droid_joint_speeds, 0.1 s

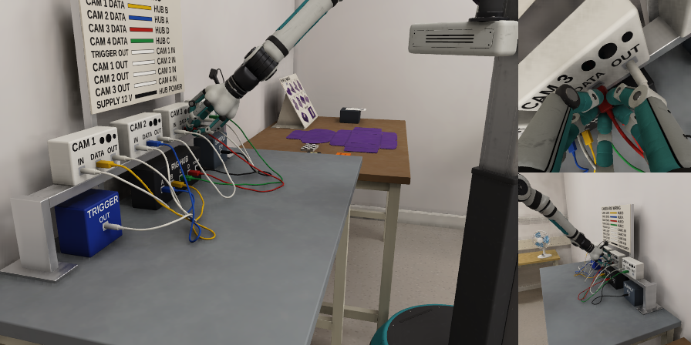R joints -76 76 58 -84 22 -74, 353 786 172, 52 53 -67, -48 -47 -74, 18, tips 0 -16 147, 16 -5 147, 10 15 148, -10 14 148, -16 -5 147. Torso joints 930. Base. Camera -789 1200 401, 84 -45 -29, -47 -88 0

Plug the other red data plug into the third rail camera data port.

[0.02, 0.06, -0.16, 0.24, 0.00, -0.28, 0.99, 0.000, 0.000, 0.000, 0.008, -0.002, 0.015, -0.001, 0.001, 0.012, 0.000, 0.003, 0.012, -0.003, 0.000, 0.013, 0.000, 0.000, 0.000, 0.00]
